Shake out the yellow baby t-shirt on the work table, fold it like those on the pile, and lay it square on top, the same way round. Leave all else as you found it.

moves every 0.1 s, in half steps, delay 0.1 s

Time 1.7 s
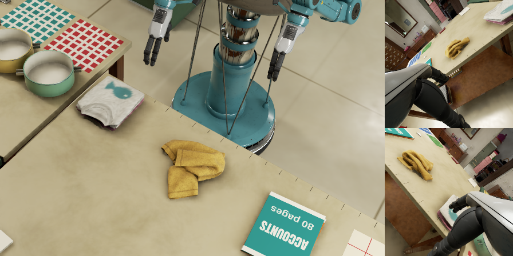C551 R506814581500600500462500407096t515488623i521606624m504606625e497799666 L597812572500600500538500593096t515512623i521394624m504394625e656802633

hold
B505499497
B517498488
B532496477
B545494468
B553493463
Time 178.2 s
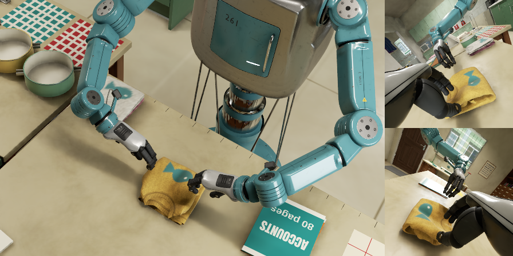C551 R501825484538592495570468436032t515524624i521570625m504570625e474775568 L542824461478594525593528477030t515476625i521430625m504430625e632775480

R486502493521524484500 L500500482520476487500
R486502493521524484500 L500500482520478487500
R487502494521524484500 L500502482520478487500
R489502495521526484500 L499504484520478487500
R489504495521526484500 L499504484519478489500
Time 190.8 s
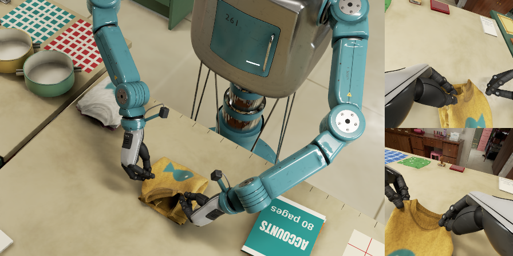C551 R505827473551585486447518417000t515552621i525545623m504549624e467754563 L530825455455547576541436565000t514459625i522446626m502451625e619768476

Rt502514493i495490495m501493497
Rt502510495i496491495m501495497
hold
Rt504514493i498488494m500493496
Rt505520488i498483491m501490495
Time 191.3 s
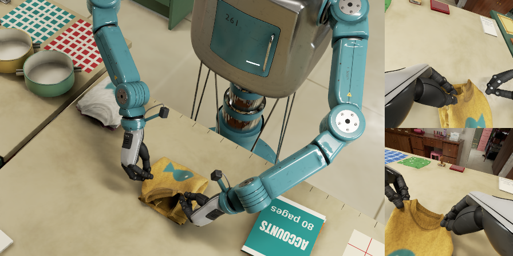C551 R505827473551585486447518417000t513552621i521547624m504550624e467754563 L530825455455547576541436565000t514459625i522446626m502451625e619768476

Rt505520489
Rt505519490i498484492
Rt505520488i497483491
Rt504519489i497484492
Rt503518490i497485492m500491495
hold
Rm499491496
Rt504521488i497484491m499490495
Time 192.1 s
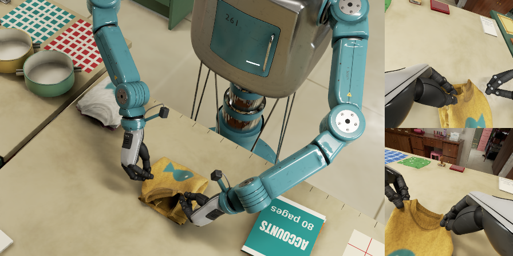C551 R505827473551585486447518417000t514552621i522547624m506550624e467754563 L530825455455547576541436565000t514459625i522446626m502451625e619768476

Rt504519490i498485492m500491496
Rt504511495i498491496m503495498
hold
Rt505509496m502494497
Rt505512494i500488494m502491495
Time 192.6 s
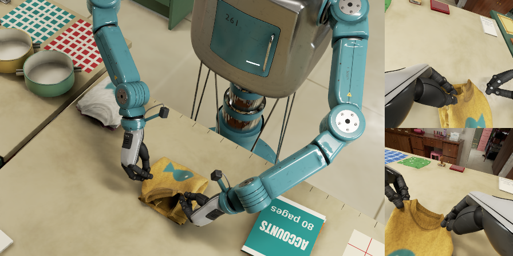C551 R505827473551585486447518417000t512554620i519547624m503551626e467754563 L530825455455547576541436565000t514459625i522446626m502451625e619768476

Rt505513493i500487493
Rt505514493
Rt504517491i496488494m501491495
Rt504518490i496486493m501490495
Rt504517490i496487493
R497502501502502496500t503509494i497491495m500495496e499494497 L502498501
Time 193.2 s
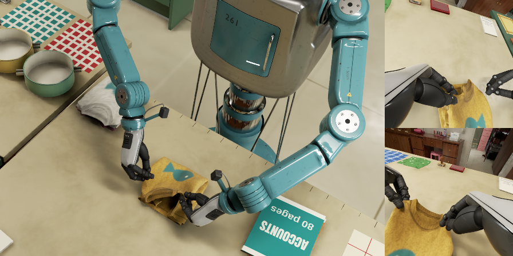C551 R505827473551585486447518417000t515555620i523546624m505550625e467754563 L530825455455547576541436565000t514459625i522446626m502451625e619768476

R493504501501504489500t501488502i499506500m499510500e498496499 L502496501
R488508501502506481500t500468505i500522502m499519501 L501494503
R484512501504508473500t502468506i500524503m500523502 L498492504
R482514500505510471500t502466507i501524503m500520502 L498492504
R482512500503510470500t502477502i499517501m500511500 L499490502
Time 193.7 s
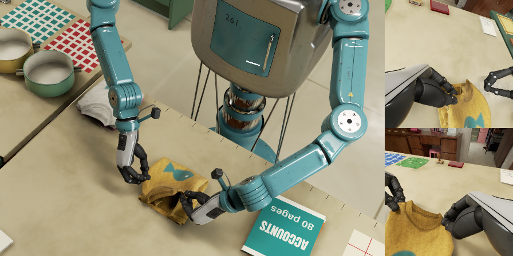C551 R503828473561578485447526420007t513540622i522559624m504565625e467755564 L530824456455547576541436565000t514459625i522446626m502451625e620768476

R486510502503510470500 L500490504
R485510504503512470500i499504500 L502490505
R486512502505512471500 L503490504
R486514502505510471500 L501490503
R487512500503510470500 L500490504
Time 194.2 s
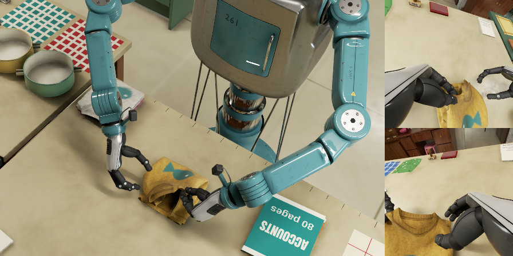C551 R499830473578560481448544426044t515518624i521576625m504576625e467764568 L530822457454547575541436565000t514459625i522446626m502451625e622767475

R486512502503510470500 L500490504
R486514502505510471500 L500490504
R486514502505510471500 L500490504
R490512502503508475500 L499492502
R492508503502506481500
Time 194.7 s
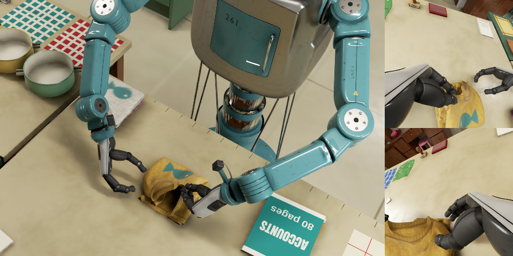C551 R496833473589538476456560433044t515517624i521576625m504576625e472774569 L530819458455547576541436565000t514459625i522446626m502451625e624766475

R496506503503504490500 L497498501
R498502499
hold
hold
hold
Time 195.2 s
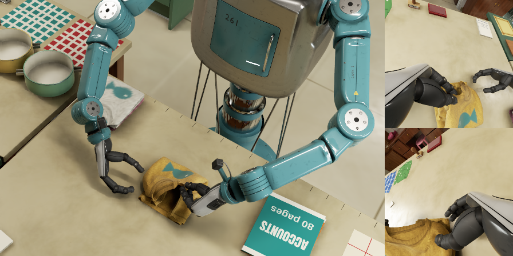C551 R495834474591531473460564435044t515517624i521576625m504576625e474776569 L530818458455547576541436565000t514459625i522446626m502451625e624765475

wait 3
R498500499
hold
R500500500
hold
R501500498t500504500i500496500m500496500
R507502490t500505500i500497500m500499500
R514502480t500500501i500499500
R519504474t500501500i500498500m500499500
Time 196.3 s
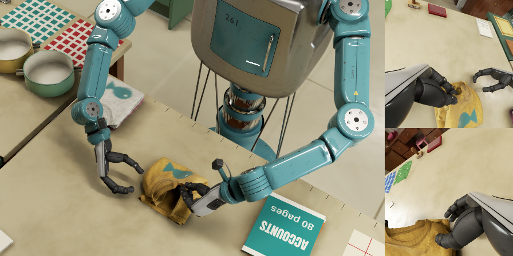C551 R495834473591531473459564435039t515520624i521573625m504574625e475776568 L530818458455547576541436565000t514459625i522446626m502451625e624765475

R523504471t501512498i500491498m500495499
R527506473t500502500i500499500m500497500
R529506476
R530510479i500504501
R530512484
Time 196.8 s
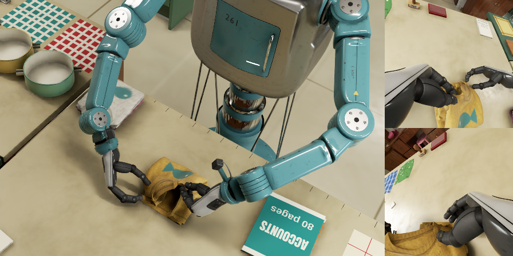C551 R502835466591531474460564435032t516524624i521570625m504571625e483776560 L530818458455547576541436565000t514459625i522446626m502451625e624765475

R528510493
R522506504
R516504512
R514504516
R508502511
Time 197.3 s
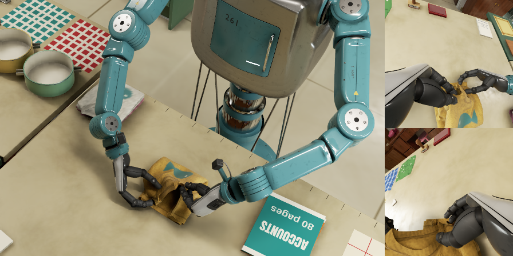C551 R508837465591531473459564435035t515522624i521572625m504572625e485778560 L530818458455547576541436565000t514459625i522446626m502451625e624765475

hold
hold
hold
hold
R500498500505506498500t500496500i500505500m500505500e488490501
R498496499512512494500
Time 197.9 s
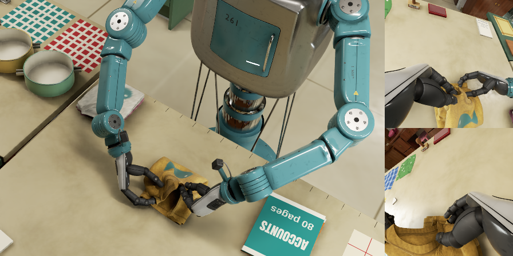C551 R509838467591531473459565436035t515522624i521572625m504572625e483779562 L530818458455547576541436565000t514459625i522446626m502451625e624765475

R494494499517518493500
R494494499522522491500t500498500i500501500m500501500
R494494499524524492500
R495494497522524491500
R495494497522524491500
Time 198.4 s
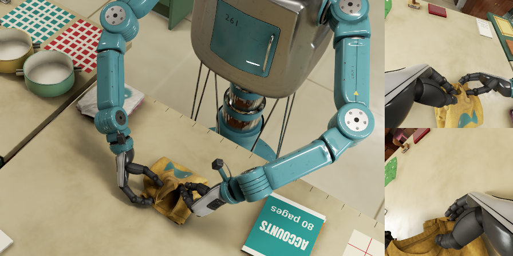C551 R508836466588530463455576454044t515518624i521576626m504576625e478773562 L530818458455547576541436565000t514459625i522446626m502451625e624765475

R495494497522524491500
R495494497519518494500
R498494499513512495500
R500496500508506497500
hold
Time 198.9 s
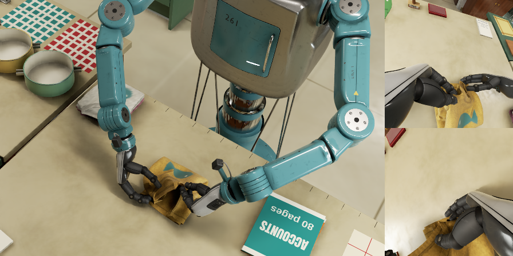C551 R507835465582532453454586477044t515518624i521576626m504576625e476767560 L530818458455547576541436565000t514459625i522446626m502451625e624765475

hold
hold
hold
hold
R503500499
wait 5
R506504505t500506500i500495500m500495500
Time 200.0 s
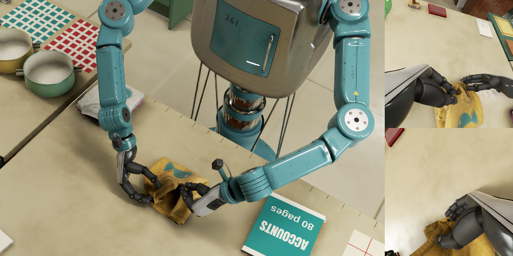C551 R507834465582532453454586478044t515518624i521576626m504576625e476767559 L530818458455547576541436565000t514459625i522446626m502451625e624765475

R513508511e495494502
R513510511i500495500m500495500
R510508507t500505500i500494500m500495500
R509508504t500504500m500495500
R505506503t500504500i500494500m500495500
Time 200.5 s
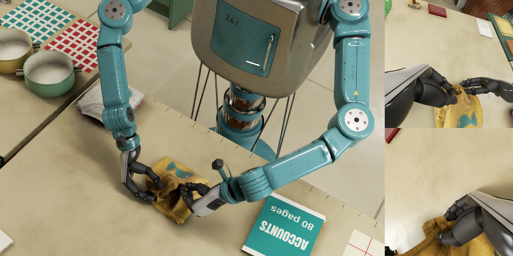C551 R510836467582532453454586478029t515525625i521569626m504569625e476766560 L530818458455547576541436565000t514459625i522446626m502451625e624765475

R504504502t500505500i500494500m500495500
Rt500505500i500494500m500495500
Rt500505500i500494500m500495500
Rt500505500i500494500m500495500
Rt500505500i500494500m500495500
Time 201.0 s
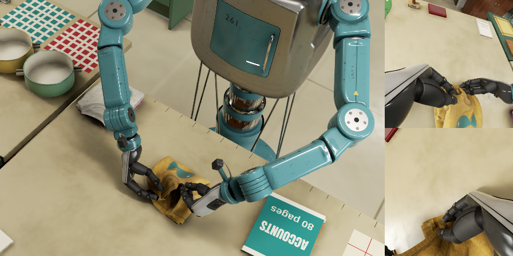C551 R510837467582532453454586478014t515532625i521560626m504561625e476767560 L530818458455547576541436565000t514459625i522446626m502451625e624765475

Rt500505500i500494500m500495500
Rt500505500i500493500m500495500
Rt500505500i500493499m500495500
Rt500506500i500493498m500495500
Rt500507500m500495500
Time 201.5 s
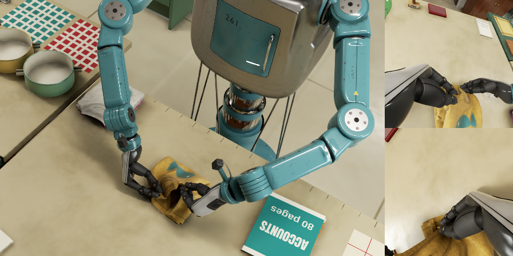C551 R510837467582532453454586478001t515537625i522552626m504554626e476767560 L530818458455547576541436565000t514459625i522446626m502451625e624765475

Rt500506499i499497499m500494499
Rt500507498i499497499m500498499
Rt501511496i499494498m500497498
Rt502515495i499491497m500497498
hold
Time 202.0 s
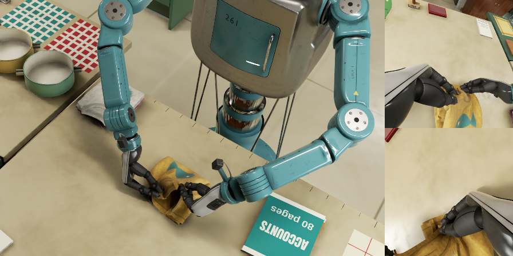C551 R510837467582532453454586478000t514538626i521551626m504551626e476767560 L530818458455547576541436565000t514459625i522446626m502451625e624765475

Ri499491497
hold
hold
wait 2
R498494504495496502500t502515495i499492497m501495498 L502500501
R498484508489492504500t503525490i498486494m501491496 L504498502
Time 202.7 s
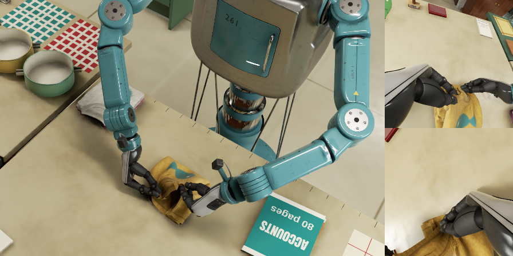C551 R510837467582532453454586477000t515541625i522548625m504551626e476767560 L530818458455547576541436565000t514459625i522446626m502451625e624765475

R498476513484490506500t504534483i497480489m501488493 L503498504
R498470513481488506500t505534483i497479489 L503498504
R498466513479486506500 L504498506
R497466512479484506500 L505498504
R497468512479484507500 L507498503
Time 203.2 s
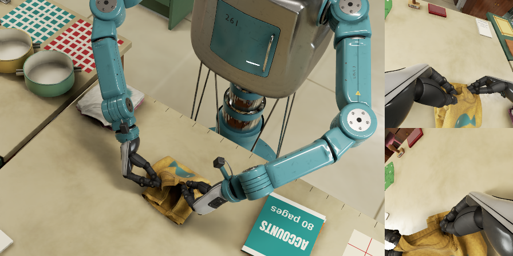C551 R510831470585529457453579461000t513543624i521547624m501551625e470765565 L530818459455547576541436565000t514459625i522446626m502451625e625765475

R497468512479486507500t506533483 L505498503
R499474511484488506500 L504498502
R501482507489492504500
R501492503m504488494
R500496500498498499500
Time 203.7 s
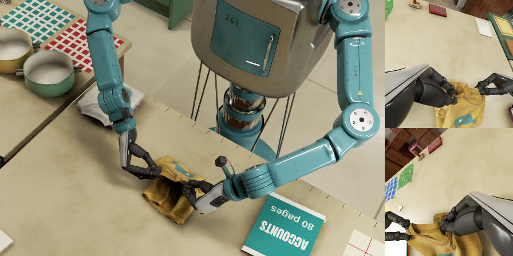C551 R509823473588528462454569444000t513544624i521547624m501551625e466765571 L532817460455547576541436565000t514459625i522446626m502451625e627765474

hold
hold
Rt503533483m497486492
hold
hold
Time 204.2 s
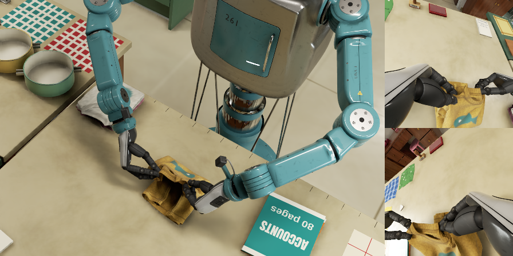C551 R509823473589528463455569443000t515543625i522548625m507552627e466766571 L532817460455547576541436565000t514459625i522446626m502451625e627765474

hold
R504490506496496505500 L505492507495504502500
R507480512490490511500 L512482517489508504500
R512470521487484518500 L518474527484512506500e538480494
R517466528484482519500e477456511 L519472534481516506500
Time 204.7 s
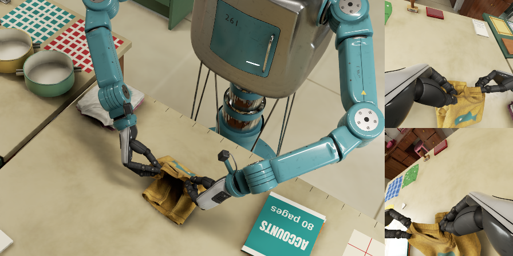C551 R510820475589531466454564438000t515543625i522548625m506552626e464764572 L533815462457550575545440566000t514459625i522446626m502451625e629764474

R518464531483480521500e477452511 L522472537479516507500
R518466531483480521500 L522474537479516507500
R517470533483480521500 L524480538479516507500
R518474536483480521500 L524484538479518507500
R522478537483478521500 L524486538480518508500
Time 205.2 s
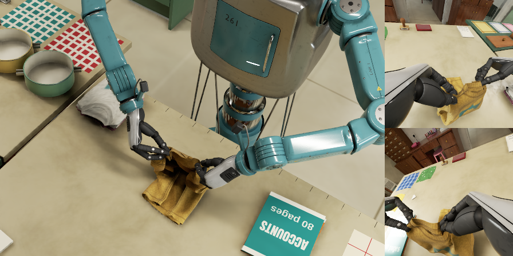C551 R515812483587543475456544422000t515543625i522548625m506552626e459753575 L539809471463562569558457569000t514458625i522446626m502451625e640759474

R527480540483478521500 L524488538480516508500
R529484541483480521500e489504528 L526492539479516507500
R527488540483480521500 L527494540479516507500
R526490539483480521500 L528496538479518507500
R525492541482480523500 L527498540479518507500
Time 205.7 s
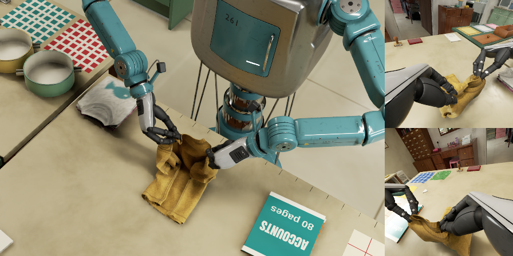C551 R521808494581556483465523409000t515543625i522548625m506552626e455751582 L546807481468573561571475566000t514458625i522446626m502451625e650757476

R526494544482480523500 L525502541479516507500
R526496544483480521500 L524504543480516508500
R526500542483480521500 L523508540480516508500
R527506540483480521500 L524514538479516507500
R526510539483478521500 L521516539479516507500
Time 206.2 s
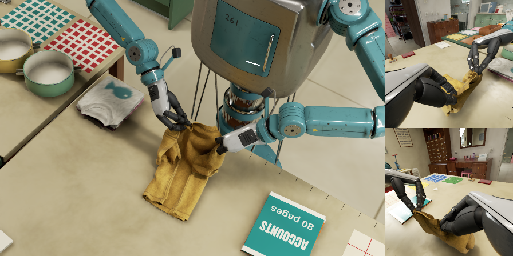C551 R527808505571569486480502402000t515543624i522548625m506552626e454755589 L553808492471582550581493558000t514458625i522446626m502451625e658757479

R523512540483478521500 L521516539479518507500
R523518540483480521500 L523518536479518507500
R526520539483480521500 L525520530479516507500
R526524539483480521500e503516512 L525524530479516507500
R521526539485480522500 L523528531479516507500
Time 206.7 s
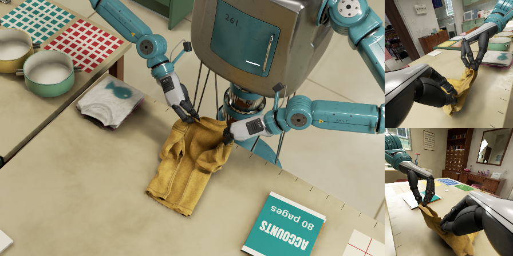C551 R534812516559580487500484401000t515543624i522548625m506552627e454760594 L559814500472589537589509545000t514458625i523446626m502451625e664759483

R520528536483480521500 L522530528479516507500
R521532535482480523500 L522532528479516507500
R522534533482480523500 L519534529479516507500
R520536532483480521500 L516536528479516507500
R517540528485480522500 L513538524479516507500
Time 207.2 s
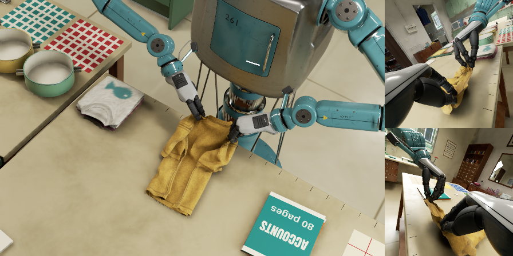C551 R539821525545588483522470407000t514544624i522548625m506553627e455766598 L564822508470592523593523528000t515458625i523446626m502451625e669763488

R515546523485480522500 L512540521479516507500
R514548518482480523500 L511542519479516507500
R511548514482480523500 L511542519479516507500
R509550513483480521500 L510542516477516507500e504522515
R509552513484482519500 L510544512479516507500
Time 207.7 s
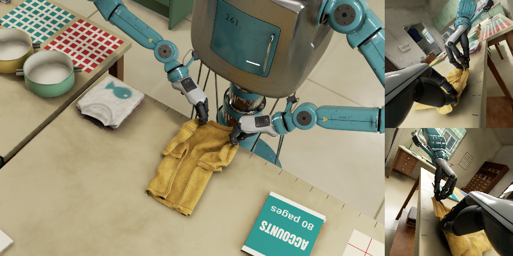C551 R542833530531592475545463418000t514544624i522548625m506553627e459773599 L567833513466593509594534508000t515458625i523446626m502451625e671769494

R506542510488486516500 L507538508483514507500
R505526507491490514500e508508493 L505528504488508506500
R503512504 L504514502493504501500
R498504499499498502500
L500500500
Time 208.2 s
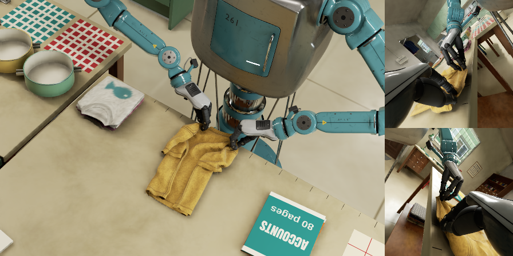C551 R543841531523593470556462427000t514544624i522548625m506553627e461778599 L568840515462593502593538496000t515458625i523446626m502451625e672774497

hold
hold
hold
R494494504500498500500 L496494503500498500500
R488488506500496500500 L492488507
R485486508500492500500 L488486512500496500500
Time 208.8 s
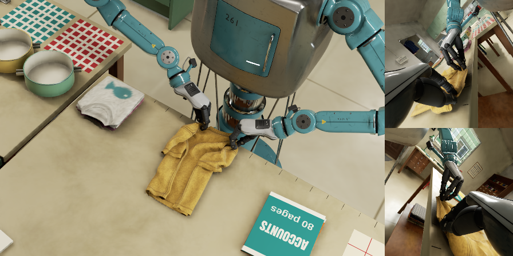C551 R543840532524593471557462427000t514544624i522548625m506553627e461777599 L567839515463593501593538497000t515458625i523446626m502451625e672774497

R485488508500492500500 L485488513500496500500
R487492509500494500500 L487494514500496500500
R486498511500496500500 L489502513
R486508511 L490510515
R486514511 L492516516
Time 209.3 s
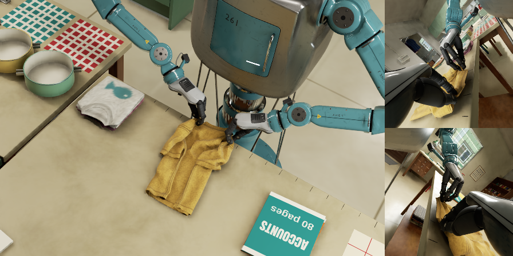C551 R539838534526592472561462430000t514544624i522548625m506553627e458772601 L564838518463593500593537499000t515458625i523446626m502451625e670777498

R491514509 L494516513
R495512506 L495512506
R498508504 L499508502
hold
L500500500
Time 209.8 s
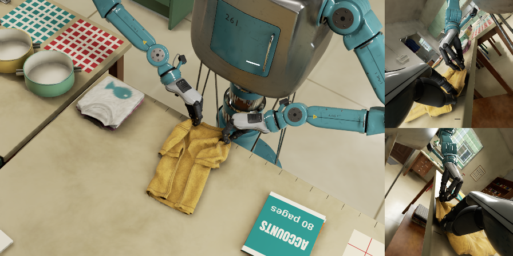C551 R537841536526592472561462431000t514544624i522548625m506553627e458773604 L562841521463593500593537499000t515458625i523446626m502451625e668781500

hold
Li496524489m503510495
R497498501t503520490i498489495m499493495 L500498500t503477490i497515493m502504497
R496496503t502499498i500506500m498506498 L503496499t501500497i498498498m502490500
R495494506t501483500i500517501m499514499 L507494499t501515499i499483500m502482501
R495492511t501479501i499520500m500515499 L512492499t501519500i500485499m501484500
R495486511i499519499m500512499 L512486499t501518500i500488499m501487500
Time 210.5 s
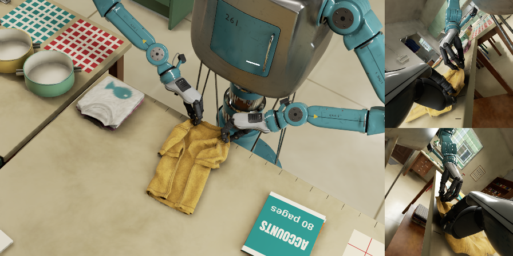C551 R537840537526592472561462431002t515540623i522554625m504559625e458772605 L563840521463593500593537499003t515460624i521441626m503442625e669780500

R495478511t500493501i499508500m500505500 L512478499t500507500i500497499m501495500
R490468506t500499500 L510468494
R488460503 L509462491
R484462492503504504500m500499500 L503462484500506496500
R481466480506510505500m500498500 L496466476499512493500
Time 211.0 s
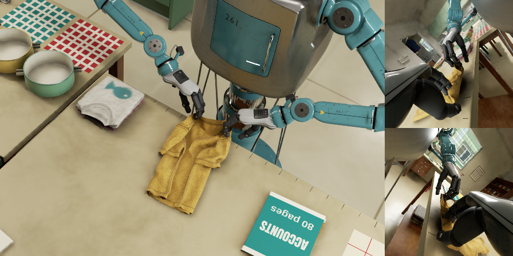C551 R534834539525592472561462431031t515525625i521570625m504571625e455767607 L566834520463593500593537499030t515476624i521430625m505431625e672775498

R474468467508514506500i500499500 L492472467500518491500
R466472461510518507500 L489476463501520489500
R460486454511524505500e493468463 L488482461498520490500i500501500
R458498449513530506500 L487490463498520490500
R456500443513530506500 L486494464500520491500e448436448
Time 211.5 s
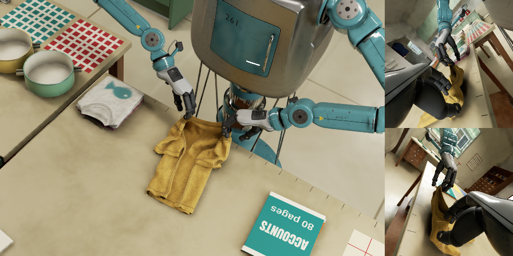C551 R526827530517596476552471420030t515525624i521569626m504569625e452757600 L564827512470595504594530485030t515476624i521430625m505431625e666762485

R455498442513530506500 L484494464499520493500i500502500
R452500439511530505500 L484494464499520493500i500501500
R456502439511530505500 L485496466499520493500
R466502450509524504500 L487498472497514492500
R476502466506516505500 L493500479496510494500
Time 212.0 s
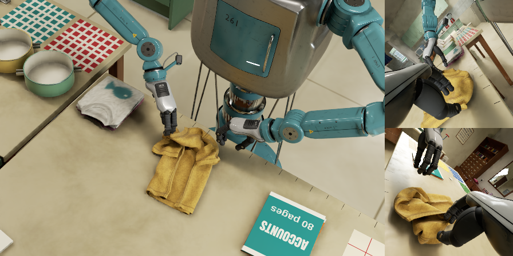C551 R514827515506598484529483406030t515525624i521569626m504569625e453753589 L561826503478597508591524467029t515476624i521432625m505431625e648742473

R488500483503508504500 L498500490
R496500494
hold
hold
L491508505500496500500t500498500i500501500m499502500
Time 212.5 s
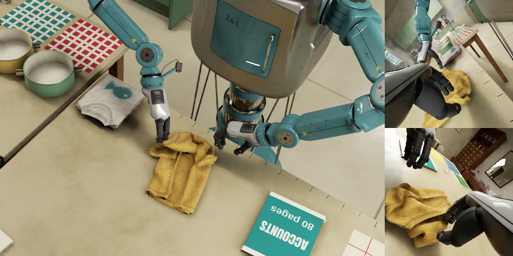C551 R511827511503599486522486403030t515525624i521569626m504569625e454752585 L560826500481598508590521463029t515476624i521432625m505431625e640734471

L480518508500492500500t500495500i500502500
L475528510500488500500t500499500i500501500
L473534509500486500500t500495499i500503499m500502499
Ri501499500 L479540506500486500500t500501500i500500501m501500500
L484540506500486500500
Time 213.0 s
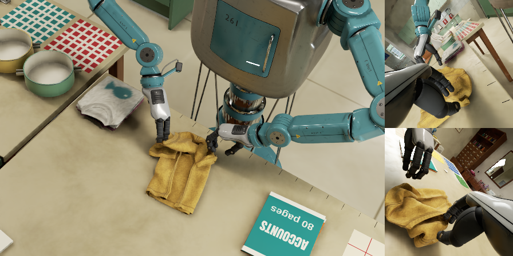C551 R511827511503599486522486403030t515525624i521569626m504569625e454752585 L554832502481598506593520471022t515471624i521434625m504433625e644750473

L488542506i500499501m500499501
Ri500501500 L491542505
Ri499501500 L494534504
L497526501
hold
